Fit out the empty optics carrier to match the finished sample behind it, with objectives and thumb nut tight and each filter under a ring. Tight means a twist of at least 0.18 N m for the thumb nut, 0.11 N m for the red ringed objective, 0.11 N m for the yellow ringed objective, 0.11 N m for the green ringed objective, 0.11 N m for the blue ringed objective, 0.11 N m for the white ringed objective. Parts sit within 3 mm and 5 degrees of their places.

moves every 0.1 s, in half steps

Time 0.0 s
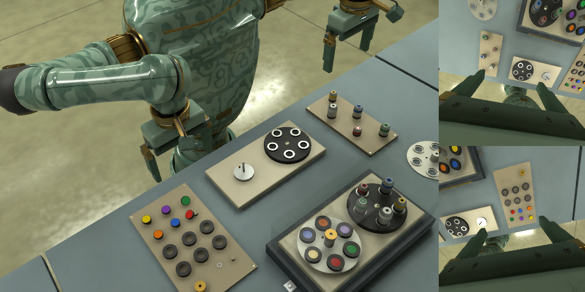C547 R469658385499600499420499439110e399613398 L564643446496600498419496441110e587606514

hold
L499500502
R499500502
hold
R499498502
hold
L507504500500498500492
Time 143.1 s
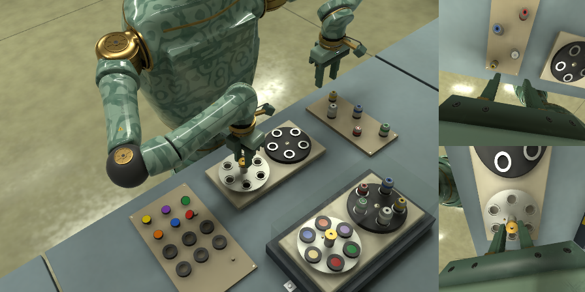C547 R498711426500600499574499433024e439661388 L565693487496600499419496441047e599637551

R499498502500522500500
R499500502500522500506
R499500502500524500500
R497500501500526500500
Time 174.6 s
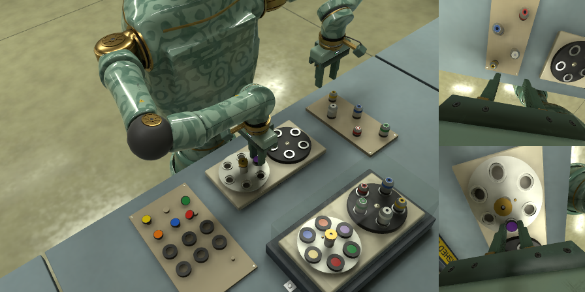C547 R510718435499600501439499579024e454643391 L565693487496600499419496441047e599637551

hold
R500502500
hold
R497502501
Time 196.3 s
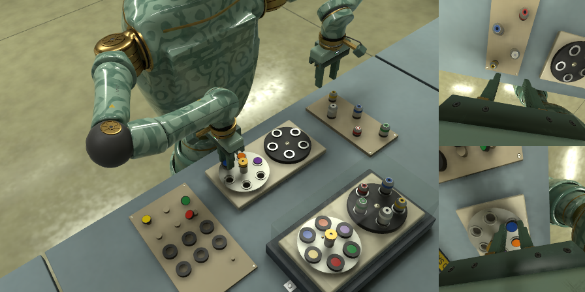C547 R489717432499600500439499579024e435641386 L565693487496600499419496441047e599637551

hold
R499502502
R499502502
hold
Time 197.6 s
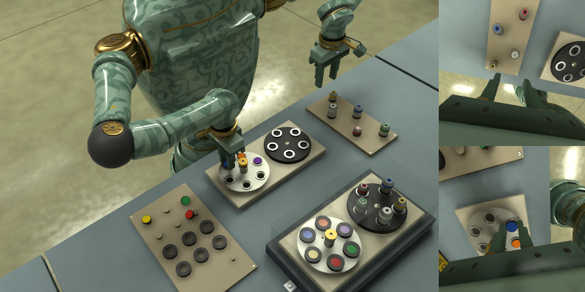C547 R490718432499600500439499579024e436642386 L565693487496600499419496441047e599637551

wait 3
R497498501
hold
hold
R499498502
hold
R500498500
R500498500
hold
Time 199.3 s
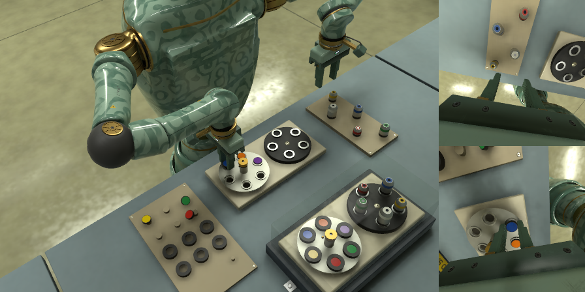C547 R489718432499600500439499579024e436642386 L565693487496600499419496441047e599637551

hold
R499500502
R499500502
R497502501
hold
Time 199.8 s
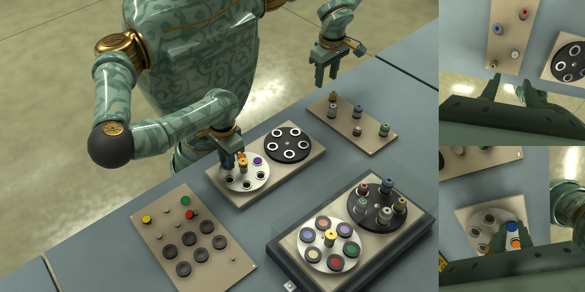C547 R489718432499600500439500579024e436642386 L565693487496600499419496441047e599637551

R500504500
hold
hold
hold
R500500500500500500506
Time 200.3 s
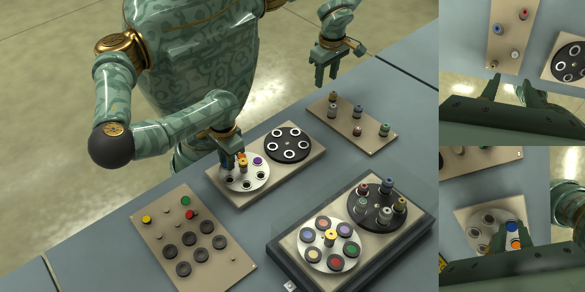C547 R489719432499600500439499579024e436642386 L565693487496600499419496441047e599637551

hold
hold
hold
R499494502
R499484502
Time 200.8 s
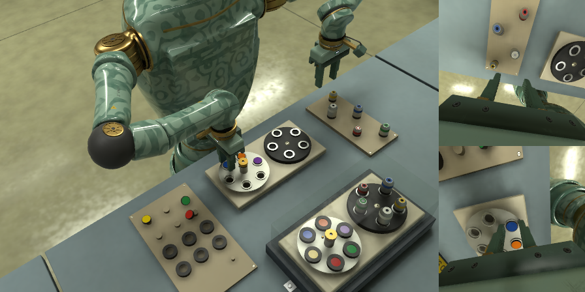C547 R489719433499600500439499579030e436642386 L565693487496600499419496441047e599637551

R498466499
R498448496
R482446487
R458456473
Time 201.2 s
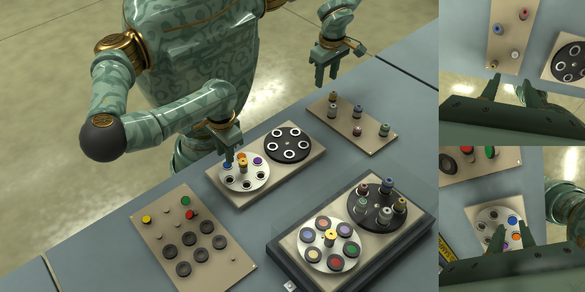C547 R488709431500600500439500579030e432636386 L565693487496600499419496441047e599637551

R437474458
R427492451
R425504450500500500504
R427506451
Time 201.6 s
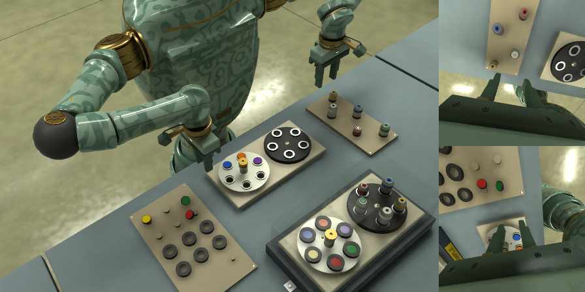C547 R473706421500600501439500579030e408635388 L565693487496600499419496441047e599637551

R428506450
R425508446
R425508446501502503500
R426508444
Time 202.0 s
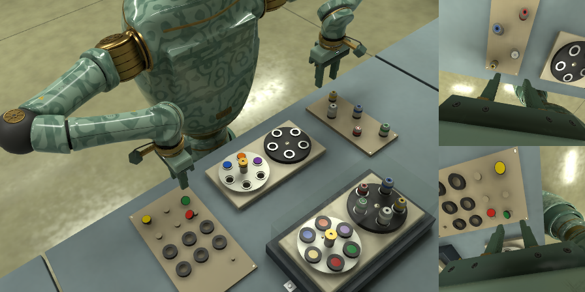C547 R457708410500600501439499580034e385638397 L565693487496600499419496441047e599637551

R425508446
R423508446499500502504
R429516451
R441530458
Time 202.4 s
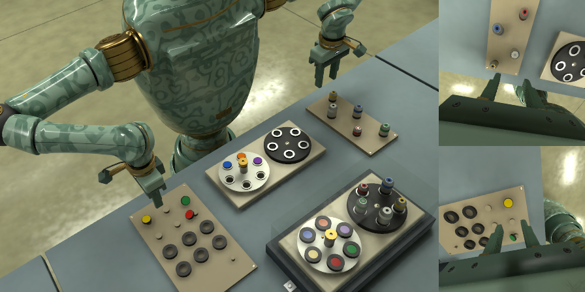C547 R442710398500600502440499580038e369645409 L564693487496600499419496441047e599637551

R460540470
R477544483
R490538494
R497530498499500502503
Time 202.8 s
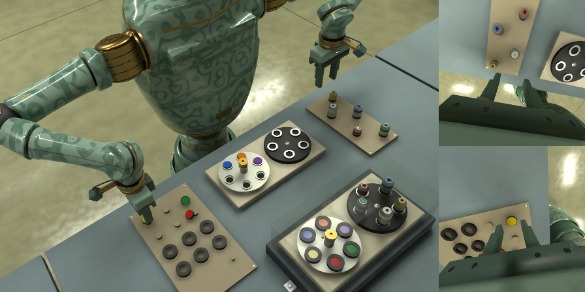C547 R436719394499600501440499580038e366647412 L565693487496600499419496441047e599637551

R498524499
R500518500
R499512502498500499497
R497506501
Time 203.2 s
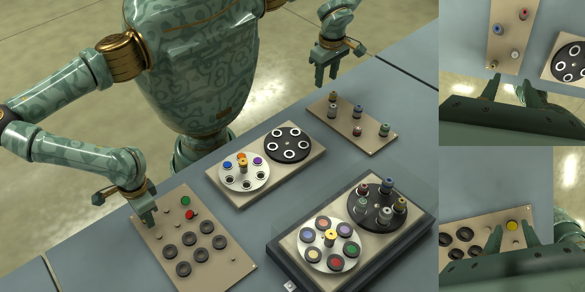C547 R436723394499600501439499580041e367648411 L565693487496600499419496441047e599637551

R500504500
hold
hold
hold
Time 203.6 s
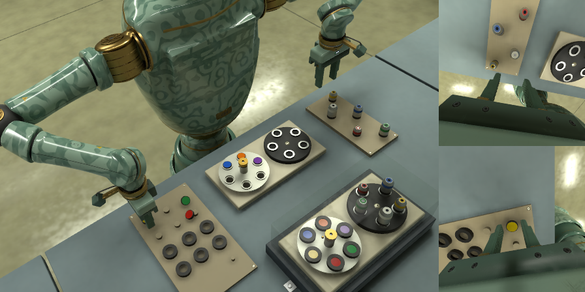C547 R436724394499600500439499580038e367648411 L565693487496600499419496441047e599637551

R499500502500500500496
hold
R500500500500500500496
R500498500
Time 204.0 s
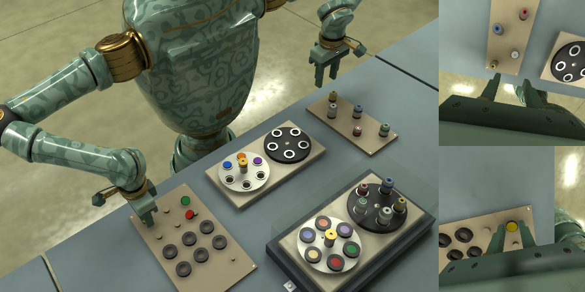C547 R436724394499600500439499580030e367648411 L565693487496600499419496441047e599637551

R500498500500500500496
hold
R500500500500500500496
hold
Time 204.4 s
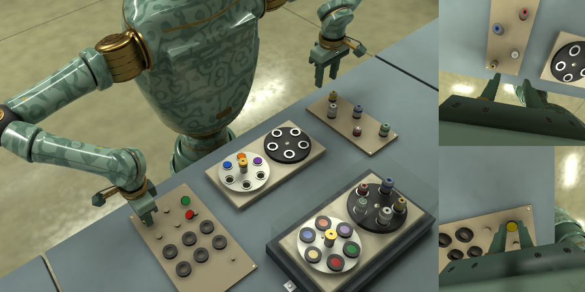C547 R436724394499600501439499580024e367648411 L565693487496600499419496441047e599637551

R499500502500500500496
hold
R499500502500500500496
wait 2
R500488500
R500476500
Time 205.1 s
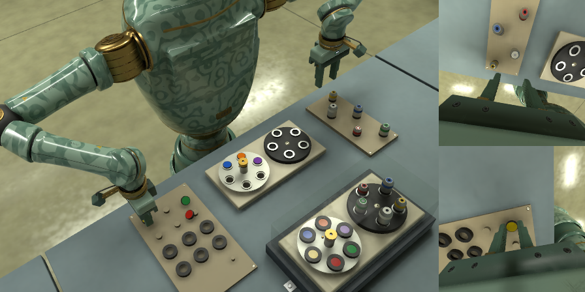C547 R436723394499600501439499580024e367648412 L565693487496600499419496441047e599637551

R502460501
R507446504
R526442512
R544448521
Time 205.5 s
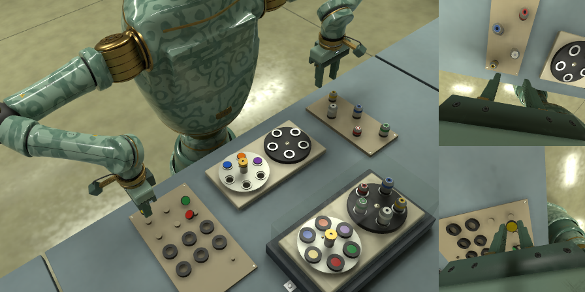C547 R438712395500600500439500580024e367646411 L564693487496600499419496441047e599637551

R562466530502500501500
R572484531
R576492534
R576494536
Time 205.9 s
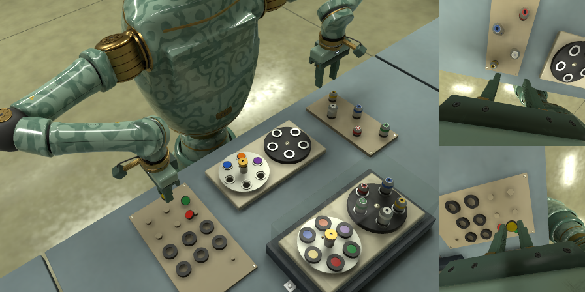C547 R453707402498600501440498580024e380641400 L565693487496600499419496441047e599637551

R578496537
R580496539
R579496536
R579496536
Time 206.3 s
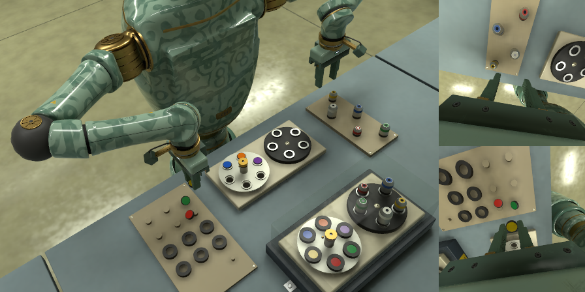C547 R470706410498600501439498580024e400638390 L565693487496600499419496441047e599637551

R577496539e595490477
R573496541
R564506533
R553520524
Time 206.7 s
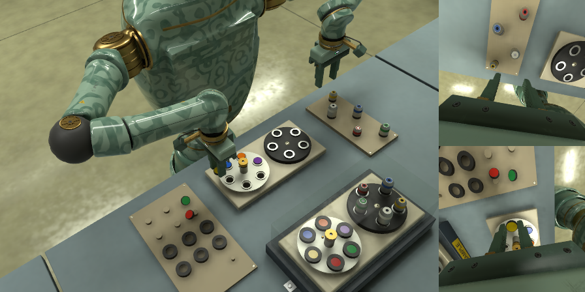C547 R486706418498600501439498580024e420637386 L565693487496600499419496441047e599636550

R534530514
R516536508
R504534505
R501528503
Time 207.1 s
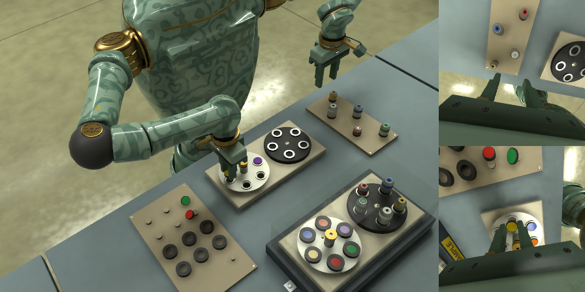C547 R491714420499600501439498580024e427642386 L565693487496600499419496441047e599636551

R499518502
R500512500
R500508500
R500506500
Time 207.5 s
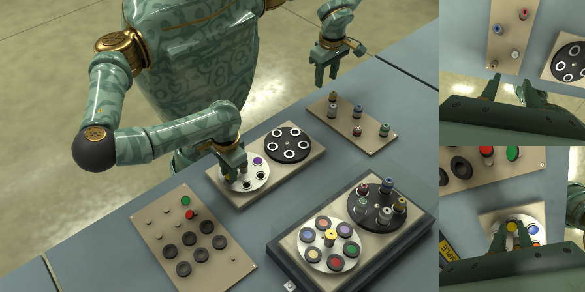C547 R491717420499600501439499580024e428644386 L565693487496600499419496441047e599636551

hold
R499502502
hold
hold
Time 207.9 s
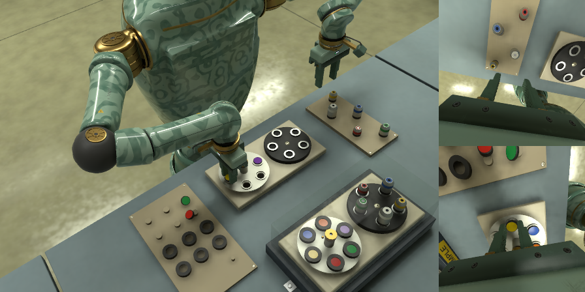C547 R491718420499600501439499580024e428644386 L565693487496600499419496441047e599636551

hold
hold
R500500500
hold
R499502502
hold
hold
R499500502
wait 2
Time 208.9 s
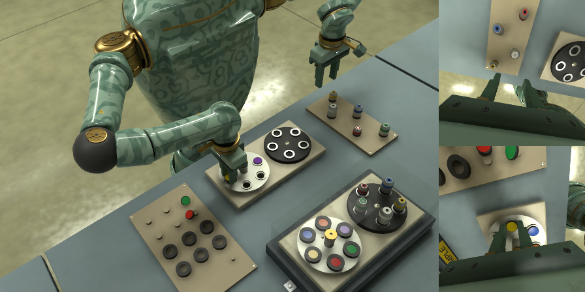C547 R491718420499600501439499580024e428644386 L565693487496600499419496441047e599636551

R500502500
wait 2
R499500502
hold
R499502502
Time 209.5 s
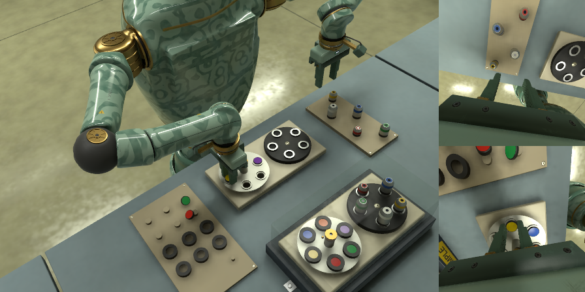C547 R491719420499600501439499580024e428645386 L565693487496600499419496441047e599636551

hold
hold
hold
R499498502500500500515
R499498502500500500506
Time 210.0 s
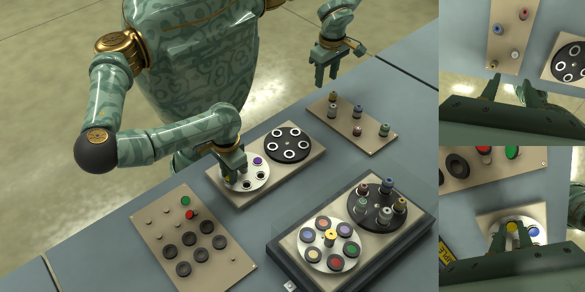C547 R491719420499600501439499580037e428645386 L565693487496600499419496441047e599636551

hold
hold
R500496500
R500488500
